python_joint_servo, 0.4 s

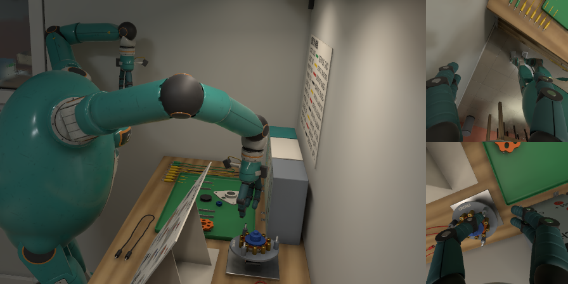R joints 119 82 -120 102 -71 64 169, 463 -353 128, 1 1 -100, 71 70 1, 47, tips 0 -33 146, 12 32 147, -12 32 147. L joints 87 123 -50 132 -55 96 -53, 253 375 299, 0 0 -100, 0 -100 0, 126, tips 0 75 145, 12 -74 147, -12 -74 147. Torso joints 468. Base. Camera -59 -1386 691, 35 88 -31, 94 -34 7
right.servo_j([2.080, 1.428, -2.095, 1.781, -1.232, 1.122, 2.947])
right.gripper.move(0.047)
right.move_thumb(0.000, -0.033, 0.146)
right.move_index(0.012, 0.032, 0.147)
right.move_middle(-0.012, 0.032, 0.147)
left.servo_j([1.512, 2.147, -0.867, 2.306, -0.963, 1.678, -0.926])
left.gripper.move(0.126)
left.move_thumb(0.000, 0.075, 0.145)
left.move_index(0.012, -0.074, 0.147)
left.move_middle(-0.012, -0.074, 0.147)
torso.move(0.468)
base.move(0.000, 0.000, 0.000)

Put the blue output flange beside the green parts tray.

right.servo_j([2.031, 1.552, -2.108, 1.687, -1.235, 1.154, 2.863])
right.gripper.move(0.048)
right.move_thumb(0.000, -0.034, 0.146)
right.move_middle(-0.012, 0.033, 0.147)
left.servo_j([1.510, 2.146, -0.867, 2.305, -0.965, 1.678, -0.926])
